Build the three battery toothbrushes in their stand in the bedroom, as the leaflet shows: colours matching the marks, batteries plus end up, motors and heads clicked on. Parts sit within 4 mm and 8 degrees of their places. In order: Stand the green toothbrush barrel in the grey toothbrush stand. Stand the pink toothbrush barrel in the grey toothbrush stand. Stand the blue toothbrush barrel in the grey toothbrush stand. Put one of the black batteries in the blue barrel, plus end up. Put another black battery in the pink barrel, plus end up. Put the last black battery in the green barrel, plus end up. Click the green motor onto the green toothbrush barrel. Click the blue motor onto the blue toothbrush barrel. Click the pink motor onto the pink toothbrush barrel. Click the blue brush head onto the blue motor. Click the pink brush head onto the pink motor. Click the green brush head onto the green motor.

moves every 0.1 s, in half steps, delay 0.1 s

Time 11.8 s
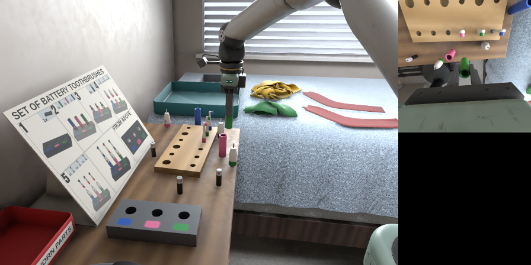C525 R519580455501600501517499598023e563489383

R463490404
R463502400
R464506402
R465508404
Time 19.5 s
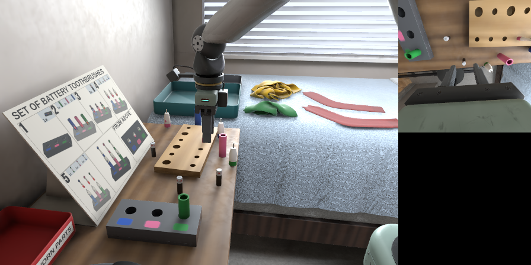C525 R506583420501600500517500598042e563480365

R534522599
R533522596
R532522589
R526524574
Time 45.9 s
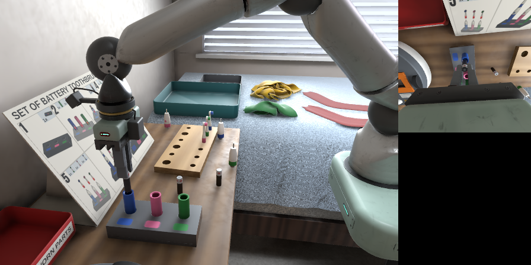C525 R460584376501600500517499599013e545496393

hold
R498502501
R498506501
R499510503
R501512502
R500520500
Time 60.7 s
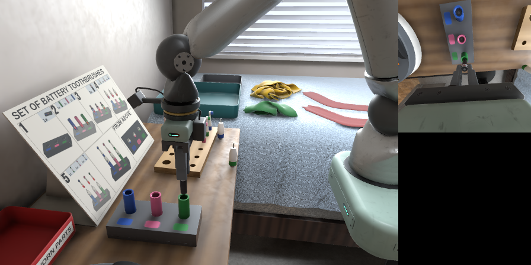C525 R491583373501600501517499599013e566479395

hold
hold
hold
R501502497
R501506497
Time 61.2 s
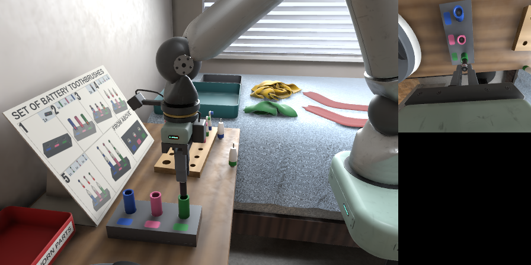C525 R491584372501600500517499599013e566479395

R499512498
R497516499
R500520500
R501526502
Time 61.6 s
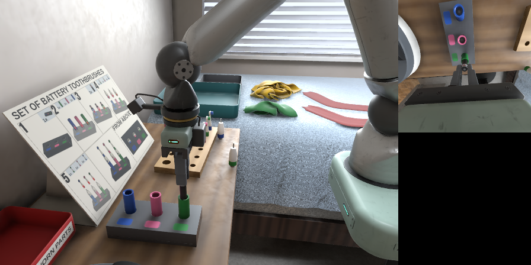C525 R490586372501600500517499599013e564480394

R500532500
R499532498
R502524499
R502518499
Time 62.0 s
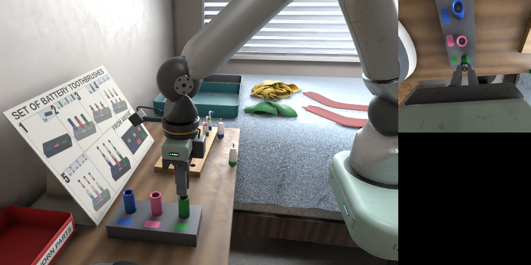C525 R490593372501600501517499599013e562482394

R500510500
R498506501
hold
hold
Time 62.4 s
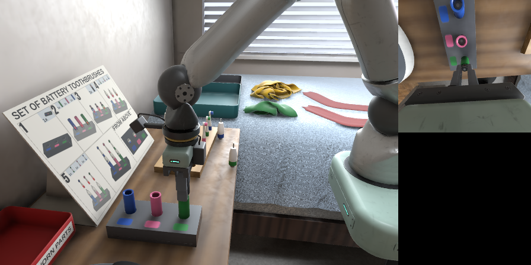C525 R490595372501600500517499599013e561483393

hold
R500500500500500500517
hold
hold
hold
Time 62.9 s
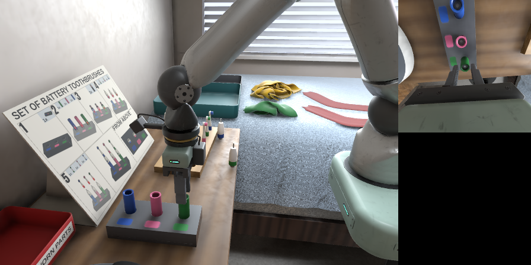C525 R490595372501600500517499599030e561483393

hold
hold
R501488502
R505480509
R515478526
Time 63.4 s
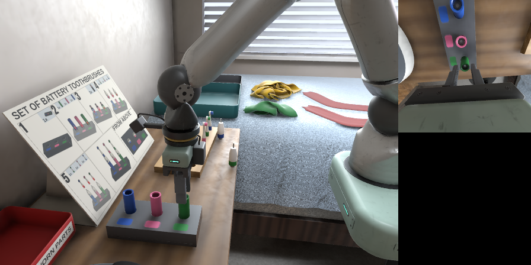C525 R490594373501600500517499599030e562482394

R525484546500500500512
R535486565
R545490580
R549492587
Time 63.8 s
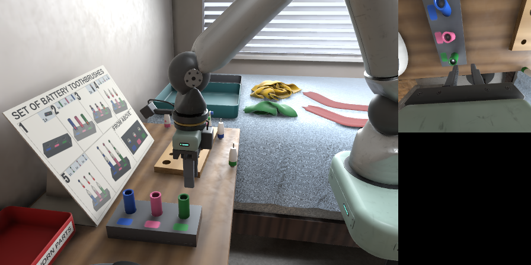C525 R497590384500600500517500599030e570477400

R548494590
R549494592
R549494592
R549496592
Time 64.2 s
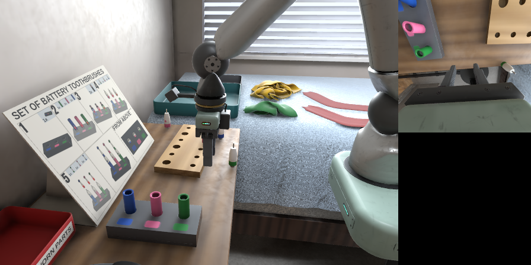C525 R507589404500600500517500599042e579472407

R547496593
R544498587
R542502579
R537506564
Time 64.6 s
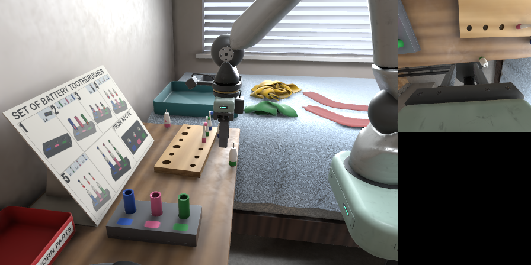C525 R518588426500600500517500599042e586470412

R530512550
R518514536
R509516522
R505514509
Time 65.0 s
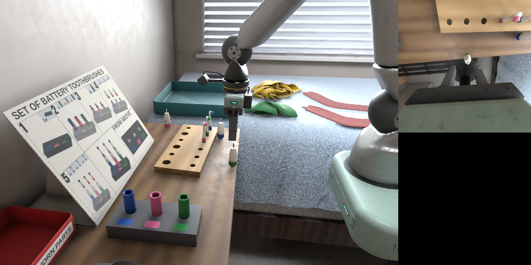C525 R523591435500600500517500599042e586470414

R502512504
R500508500
R500506500
hold
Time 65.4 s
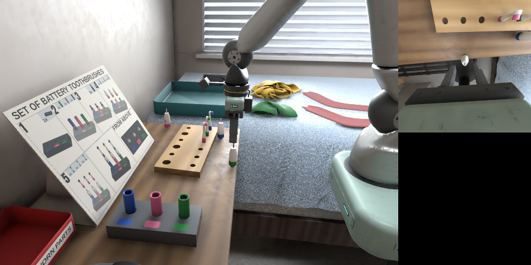C525 R523593435501600500517499599042e584471414

hold
hold
R502510499
R502524499
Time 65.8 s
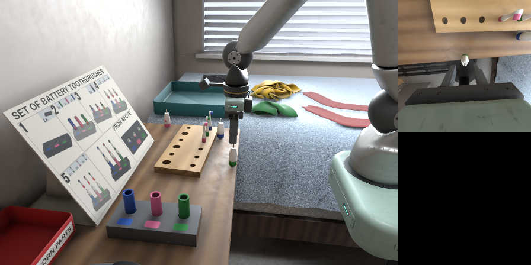C525 R523595435501600500517499599042e584471415

R500538500
R500546500
R499546498
R501542497
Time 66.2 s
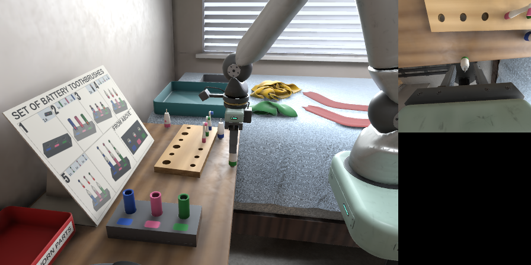C525 R523605435501600500517499599042e577474416

R502534499
R503524501
R501514502
R500510500
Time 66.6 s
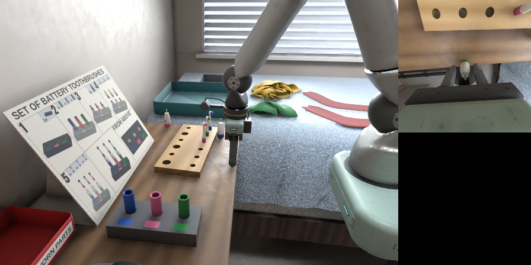C525 R524609435501600500517499599042e572476418

hold
hold
R500498500500500500460
R500500500500500500460
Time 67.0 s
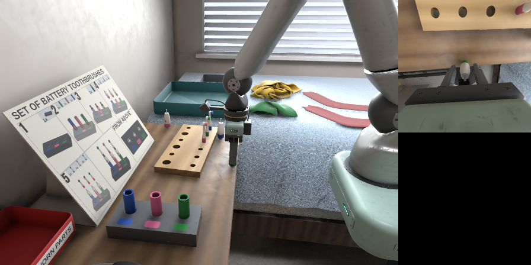C525 R524610435501600500517499599023e572476418

R500500500500500500463
hold
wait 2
R500490500
R498480496500502500500
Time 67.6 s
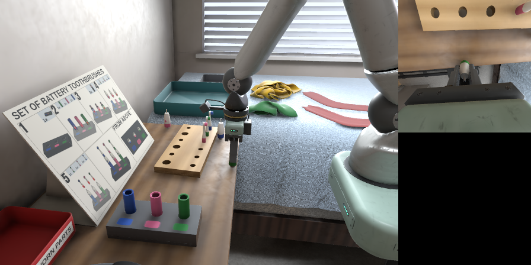C525 R524610435501600500517499599022e572476418

R490472480500508500500
R478468462500520500500
R466466441500540500500
R458466425500556500500
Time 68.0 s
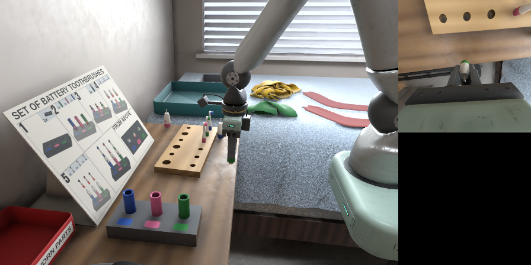C525 R519602427501600500534499594022e576474412

R450462409500562500500
R448460401500564500500
R447462399500564500500
R447464399500564500500
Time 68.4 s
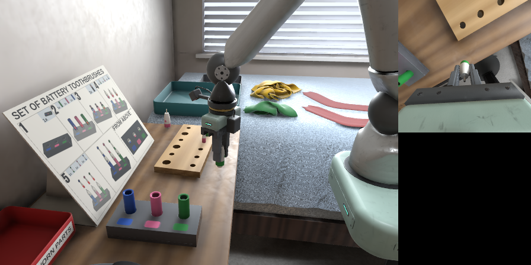C525 R508594406501600501574499568022e575474402

R447462399498564501500
R448462401498564501500
R450470409500564500500e483516448
R455478420500564500500
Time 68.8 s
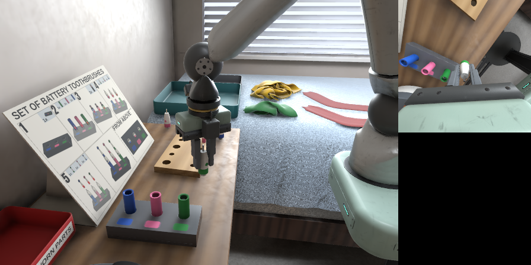C525 R498586387501600500595499531022e572477391

R463486436500564500500
R472494454500562500500
R482506469499552503500
R489514483499540503500
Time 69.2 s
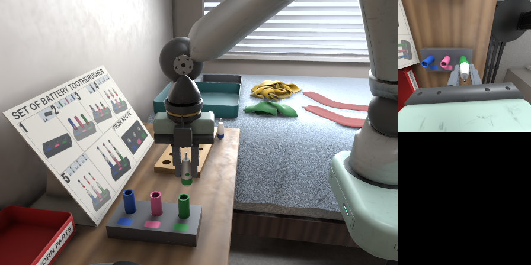C525 R491585373501600500598499480022e569480384

R496514496500528500500
R499512498500518500500
R502508499
R501506502
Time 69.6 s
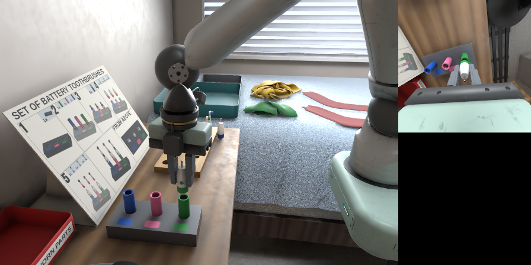C525 R490587373500600499594499465022e568482382

hold
hold
hold
R500504500
R499508503
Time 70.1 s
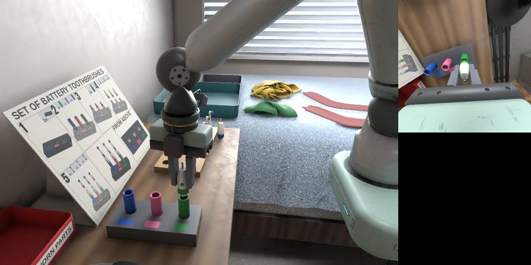C525 R490588373500600499594500465022e567482382

R499510503
R500512500
R502512499
R502512499
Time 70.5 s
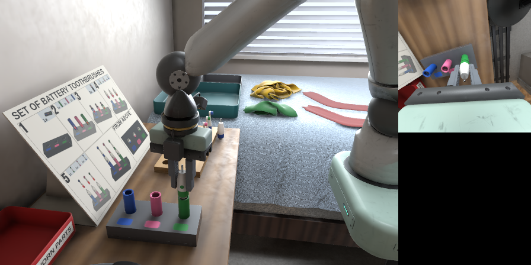C525 R490590373500600499594499465022e566483381

R500510500
R500508500
R501508502
hold
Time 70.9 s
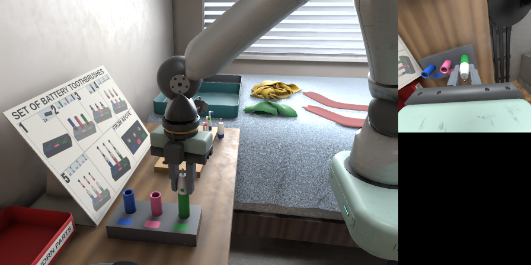C525 R490591373500600499594500465022e566483381

R503502501
R503498501
R503494501
R501490502
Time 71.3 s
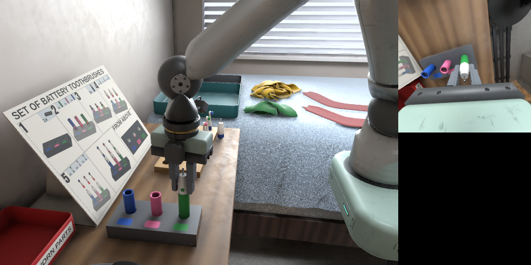C525 R491591373500600499594500465022e567482381

R500492500
R500496500
hold
hold
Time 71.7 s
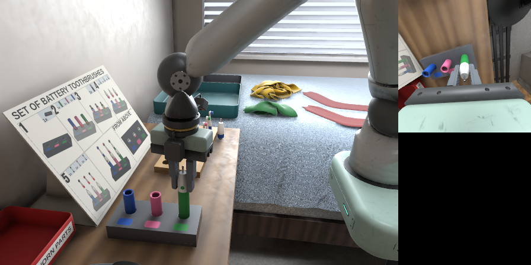C525 R491590373500600499594500465022e567482381

R501502502
R501506502
R499508503
R498506501502500499520
hold
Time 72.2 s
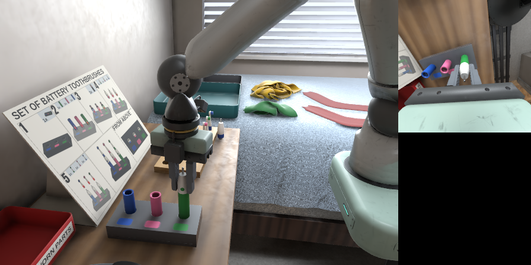C525 R490591373500600499594499465039e566483381

hold
hold
hold
hold
R502490504
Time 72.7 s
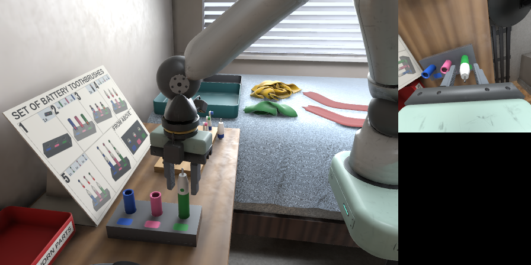C525 R490591373500600500594500465042e566483381

R505482509
R510482529
R515486551
R519488573
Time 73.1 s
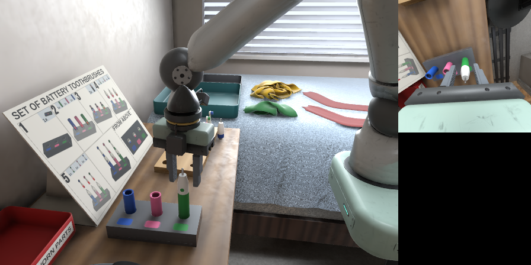C525 R492587380500600500594500465042e569480384

R524490588500502500500
R527494603500508500500
R529496611500514500500
R529498615499528498500
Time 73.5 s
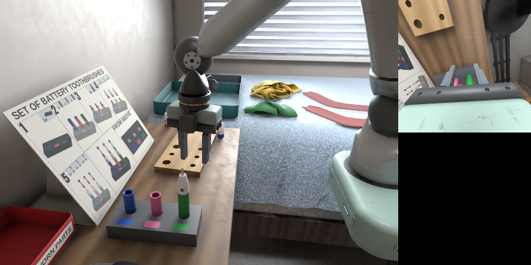C525 R498586402500600499592500460042e573476393

R529500615499540498500
R528500613500546500500
R526498614502548499500
R526498614502548499500
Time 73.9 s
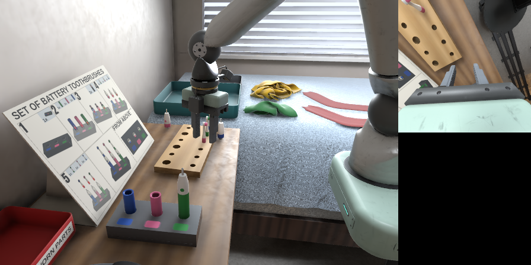C525 R504586427500600499573499432042e573475400

R527498616500546500500
R530500617500546500500
R530500617502546499500
R530500613502546499500
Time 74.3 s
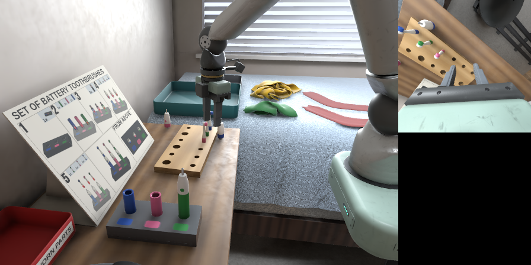C525 R510585453500600499545499411042e570477407

R530500608500546500500
R527506598500546500500
R524512584503546501500
R519518564503546501500
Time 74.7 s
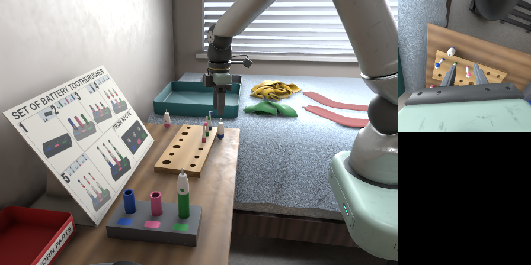C525 R517587477499600499506499400042e563481414

R514520549500546500500
R507522532500538500500
R503520514500530500500
R502516504500520500500
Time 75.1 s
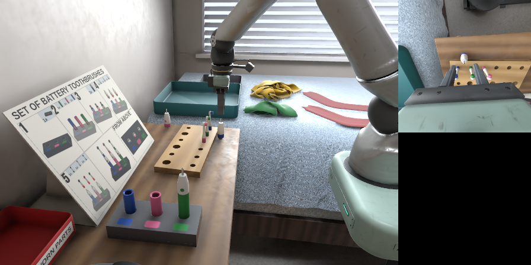C525 R518591482499600499481499402042e558485417

R501512502502512499500
R501508502
R500504500
hold
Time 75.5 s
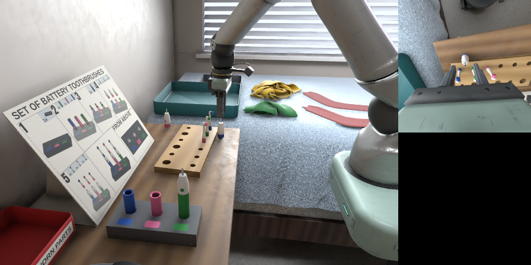C525 R518593483500600500475500403042e556486417

hold
hold
R501510497
R501524497
R500538500
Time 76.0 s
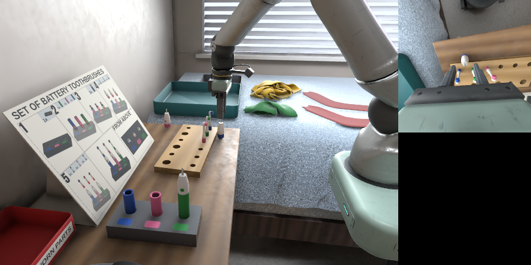C525 R518596482500600500475500403042e555486417

R501546502
R502548499
R502544499
R500534500
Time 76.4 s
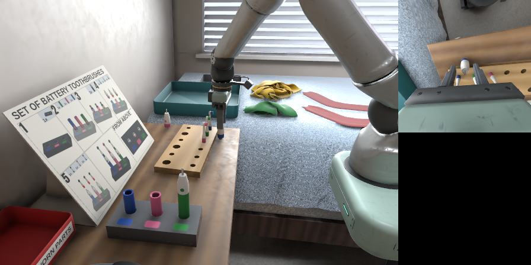C525 R519606482500600500475500403042e551490420

R498524501
R497514499
R499508498
R500504500
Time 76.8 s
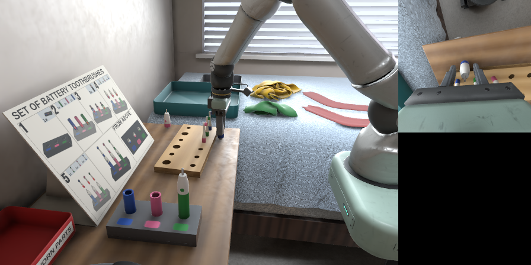C525 R518610482500600500475500403042e549492421

hold
hold
R502500499500500500460
R500500500500500500460
